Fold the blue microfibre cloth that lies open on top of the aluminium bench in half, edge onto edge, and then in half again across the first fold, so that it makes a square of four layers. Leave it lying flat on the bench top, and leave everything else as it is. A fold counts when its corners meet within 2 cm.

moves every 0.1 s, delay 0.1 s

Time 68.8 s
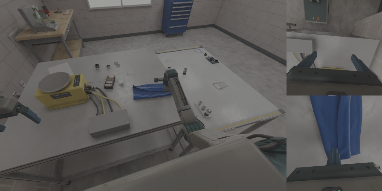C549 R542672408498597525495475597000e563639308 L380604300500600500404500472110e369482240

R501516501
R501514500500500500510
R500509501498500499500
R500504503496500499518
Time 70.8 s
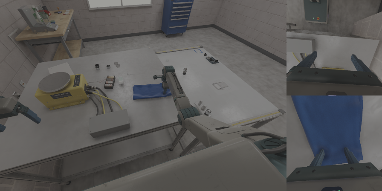C549 R542678417499600508494491599063e557628323 L380604301500600500404500472110e369482241

hold
R501491500
R501481500
R499474499501497499500
R497474498502493499497
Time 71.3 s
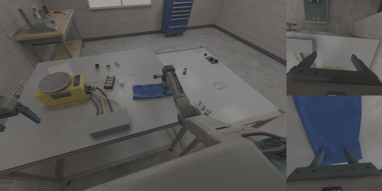C549 R542676416499600509494491599063e557628322 L380604300500600500404500472110e369481240

R495478497502487498500
R493482496502482497495
R492485497502479496500
R491487497502478496500
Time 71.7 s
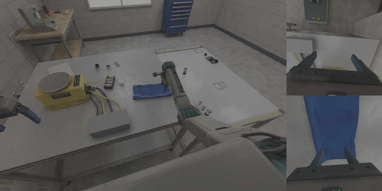C549 R540668416500599511481489598063e557628322 L380604300500600500404500472110e369482240

R491488497502477497500
R490488496502477497497
R491487496502477497500
R491487496502478496500
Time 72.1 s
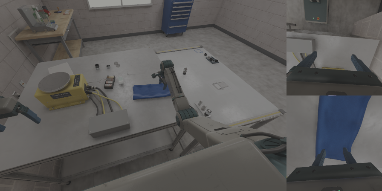C549 R537664415501599513455488589055e555629321 L380604300500600500404500472110e369481240

R491487496502478496500
R490487496502478496496
R490487497503477497500
R490487497503477497500
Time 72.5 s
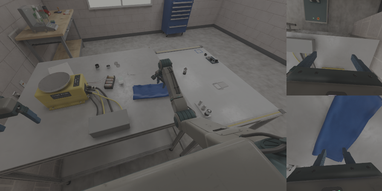C549 R534661414502599516435489576051e552630320 L380604300500600500404500472110e369481240

R490487497502478497500
R490487496502478496496
R490487496502478496500
R490487496502477496500
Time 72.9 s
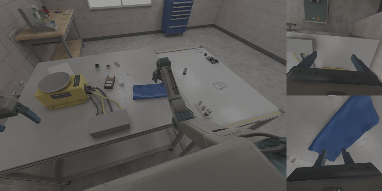C549 R530656413501598519415490552047e550630319 L380604300500600500404500472110e369482240

R490487497502477497500
R490487497502478497496
R491487497502478497500
R491487496503478496500
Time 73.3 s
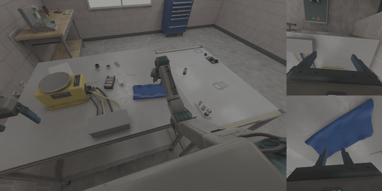C549 R526652412499598522405493530043e548631318 L380604300500600500404500472110e369482240

R490487496503477496500
R490488496502478497497
R491489497502480497500
R493490497502483498500
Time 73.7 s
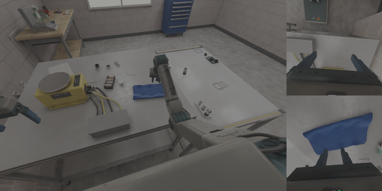C549 R522648411497597524400497501040e545631318 L380604300500600500404500472110e369482240

R495492497501487498500
R497494498501491499500
hold
R500498499
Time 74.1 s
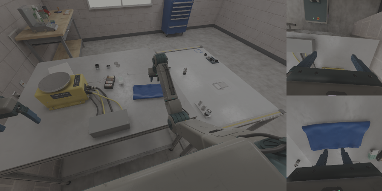C549 R520645411496597525401500484040e544631318 L380604300500600500404500472110e370482240

hold
hold
R500513503499501500500
R499528507498501499503
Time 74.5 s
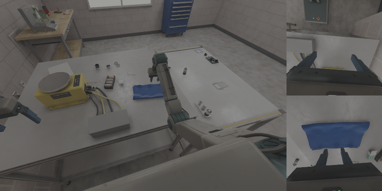C549 R519645411495597526402500482040e544631318 L380604300500600500404500472110e369482240

R497543512497502499500
R496551514497502500500
R496553514497502500500
R497550512
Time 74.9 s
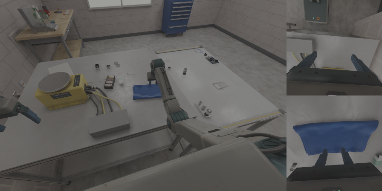C549 R518658414496597522401500484043e543630318 L380604300500600500404500472110e369482240

R498540508499501500500
R500531504
R500524501
R501521500
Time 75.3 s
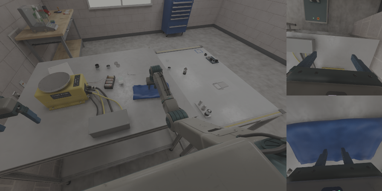C549 R517674418497598520401500485043e542629319 L380604300500600500404500472110e369481240

R501514499
hold
R501502499
R501502499500500500492
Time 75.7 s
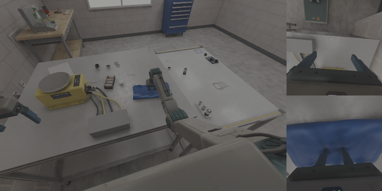C549 R517678418497598521401500485043e542629319 L380604300500600500404500472110e369482240

R501502500
hold
hold
R501502499500500500497
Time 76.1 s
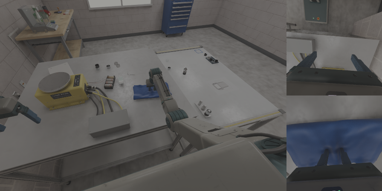C549 R517678418497598521401500485035e542629319 L380604300500600500404500472110e369482240

hold
R501502499500500500494
hold
R502502499499500500497
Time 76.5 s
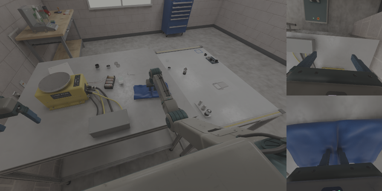C549 R517678419497598521401500485027e542629319 L380604301500600500404500472110e370482240

hold
hold
hold
R501502499500500500493
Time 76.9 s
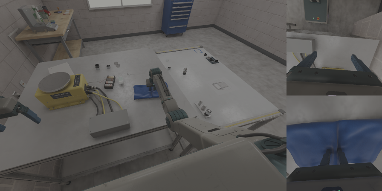C549 R517678418497598520401500485024e542629320 L380604300500600500404500472110e370482240

hold
R501502500500500500491
hold
R501503500500500500494
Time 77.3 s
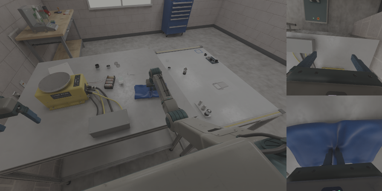C549 R517678419497598521401500485012e542629320 L380604301500600500404500472110e369482240

R501503500500500500494
R502503499500500500495
R502503499499500500495
hold
hold
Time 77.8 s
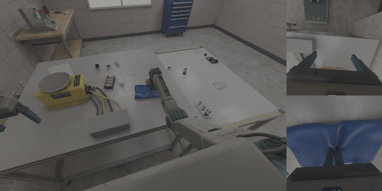C549 R517678419497598521401500485009e542629320 L380604301500600500404500472110e370482241

R502503499500500500500
hold
hold
R501488499498500500500
R501473499497500499500
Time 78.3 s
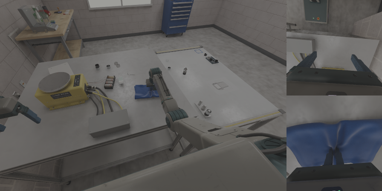C549 R517678419497598521401500485009e542629320 L380604301500600500404500472110e370482241

R501458500496500499500
R502450499496500499500
R506447497496499500500
R511446494497498500500
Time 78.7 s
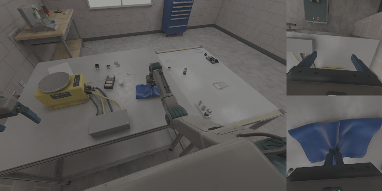C549 R517667418498599517401500485008e541626322 L380604300500600500404500472110e369481239

R518448491497497500500
R524450489498496500500
R532454490499496500500
R539459491500496499500
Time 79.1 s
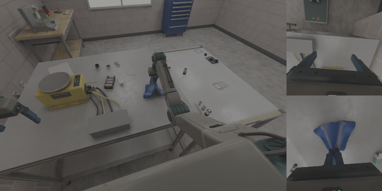C549 R521651417497599514401500483008e545624325 L380604300500600500404500472110e370482240

R551468496501497497500
R560477500501497495500
R567487505501498494500
R570494508501499493500
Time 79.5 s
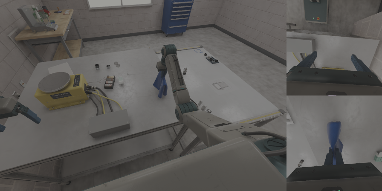C549 R535638415499599514402502479008e556623327 L380604300500600500404500472110e369482240

R571498509502499493500
R571499509502499492500
R570498509502499492500
R570498510502499493500
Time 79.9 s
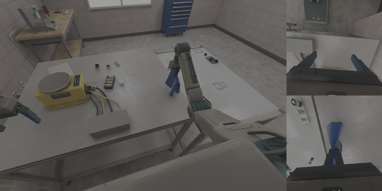C549 R561637418507598516403511477008e571620328 L380604300500600500404500472110e369482240

R570499509502499493500
R568502509502499492500
R559514508503499491500
R547528506503500490500
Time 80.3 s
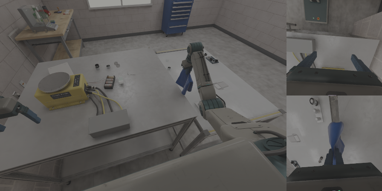C549 R585637422515597518405519476008e584616327 L380604300500600500404500472110e369482240

R528541503503500490500
R513548500503501490500
R502547499503501491500
R498540498503501492500
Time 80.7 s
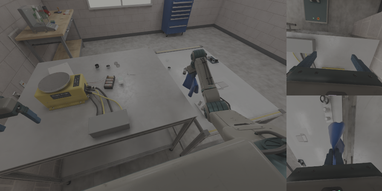C549 R597649424526594521407530477008e587618324 L380603300499600500404499472110e369481240

R498524498
R499511498
hold
hold
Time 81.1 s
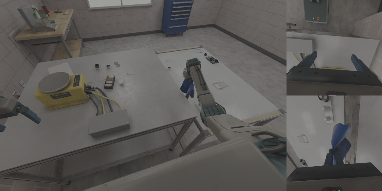C549 R597660423532592523409537479008e584623321 L380604300500600500404500472110e369481240

hold
hold
hold
hold
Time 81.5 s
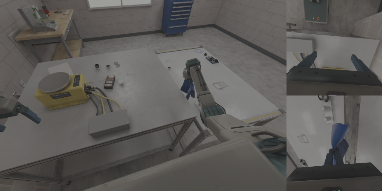C549 R597660424532592523409537479008e584623321 L380604300500600500404499472110e369482240

R499498499
hold
R499498499
hold
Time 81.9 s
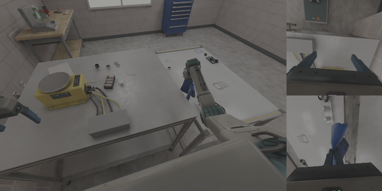C549 R597660424532592523409537479008e584623321 L380604300500600500404499472110e369482240

hold
R491506496501500497500
R482514493502501494500
R473520491502501492500
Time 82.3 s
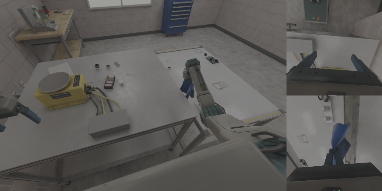C549 R596661423533592523410537479008e583623321 L380604300500600500404499472110e369482240

R470520490502501492500
R467516490502501492500
R466513489502501492500
R464508488503501493500
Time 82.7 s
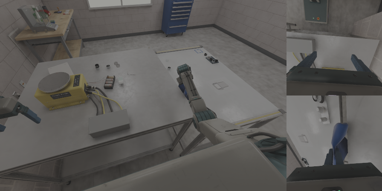C549 R587668420541588524413546481008e574630317 L380604300500600500404499472110e369481240

R463506488502501493500
R463505487502501494500
R462504488502501494500
R460504487
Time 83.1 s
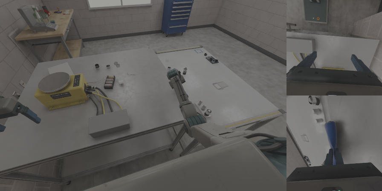C549 R574671417548584526417553483008e563634314 L380604300500600500404499472110e369481240

R457505487501501497500
R455505486
R454504485
R454503485
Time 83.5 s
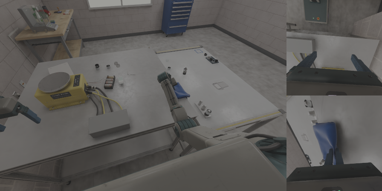C549 R562672413552581527419557485008e552637310 L380604300500600500404499472110e369481240

R454503485
R456504486
R458504487
R460503488
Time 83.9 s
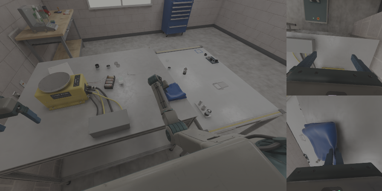C549 R545674408552581527419557485008e540638306 L380604300500600500404500472110e369481240

R462503488
R464503489
R469503490
R479501493
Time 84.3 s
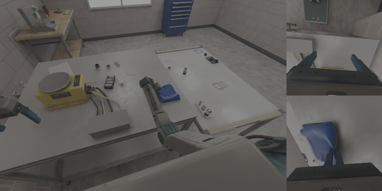C549 R530676404552581527419557485008e531638303 L380604300500600500404500472110e370481240

hold
hold
hold
hold
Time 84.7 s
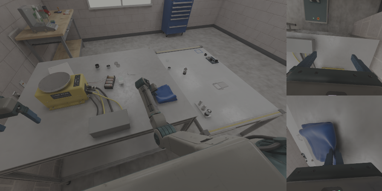C549 R525676403552581527419557485008e527637303 L380604300500600500404500472110e370481240

hold
hold
hold
R503500499
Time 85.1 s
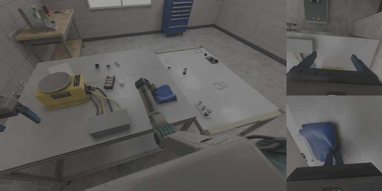C549 R524676402552581527419557485008e527637302 L380604300500600500404500472110e370481240

hold
hold
hold
hold
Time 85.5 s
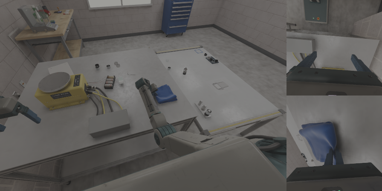C549 R525677402552581527419557485008e527637302 L380604300500600500404500472110e370481240

R501500499500500500510
R501500499500500500507
hold
hold
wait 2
